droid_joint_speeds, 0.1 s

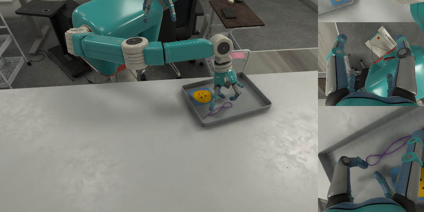R joints 114 21 -78 43 -99 81 56, 703 -52 25, 39 -5 -92, -91 15 -39, 22, tips 0 -18 111, 96 0 109, 0 18 111, -94 0 111. L joints 139 23 -56 70 -60 115 2, 351 -50 262, 0 0 -100, 0 -100 0, 126, tips 0 73 123, 73 0 123, 0 -73 123, -73 0 123. Torso joints 160. Camera 885 -661 621, -45 51 -74, 76 65 -1

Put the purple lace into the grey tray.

[0.08, -0.02, 0.03, -0.08, 0.04, 0.07, -0.06, 0.83, 0.000, 0.000, 0.000, 0.000, 0.000, 0.000, 0.000, 0.000, 0.000, 0.000, 0.000, 0.000, 0.00, 0.00, 0.00, 0.00, 0.00, 0.00, 0.00, 0.00, 0.000, 0.000, 0.000, 0.000, 0.000, 0.000, 0.000, 0.000, 0.000, 0.000, 0.000, 0.000, 0.000]
